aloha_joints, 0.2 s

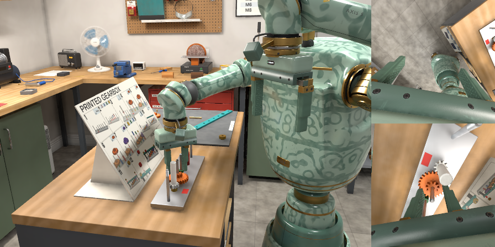R joints 85 9 -70 75 118 -129 23, 545 -28 63, 0 0 -100, 100 -9 0, 38. L joints 136 50 -102 90 164 -135 91, 486 305 295, 0 0 -100, 0 -100 0, 110. Torso joints 286. Base. Camera 932 771 490, -44 -84 -31, -88 47 -3
[2.374, 0.876, -1.780, 1.572, 2.860, -2.357, 1.593, 1.00, 1.488, 0.157, -1.225, 1.308, 2.051, -2.246, 0.393, 0.34, 0.286, 0.000, 0.000, 0.000]

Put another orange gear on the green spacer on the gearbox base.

[2.375, 0.876, -1.780, 1.572, 2.861, -2.358, 1.593, 1.00, 1.583, 0.162, -1.228, 1.309, 2.187, -2.318, 0.458, 0.34, 0.286, 0.000, 0.000, 0.000]
